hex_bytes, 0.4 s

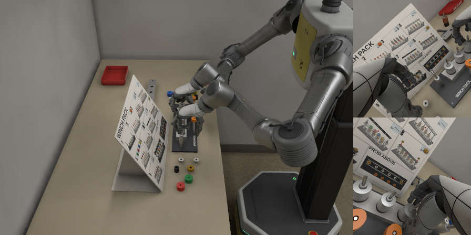R 21 921 1301, 0 100 0, -99 0 17, 40, tips 14 22 134, 26 78 135, 7 78 136, -11 45 64. L 44 838 1050, 0 100 0, 96 0 -28, 51, tips 13 -17 134, 26 -85 136, 7 -85 135, -11 -43 71. Base. Camera 988, 0 59 81, 100 0 0

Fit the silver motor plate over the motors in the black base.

8027FC7A58008008009B08018108008008008008008008008017F782788A76D7AF7FF8027E480D800800800800800800800800800800800800800800800
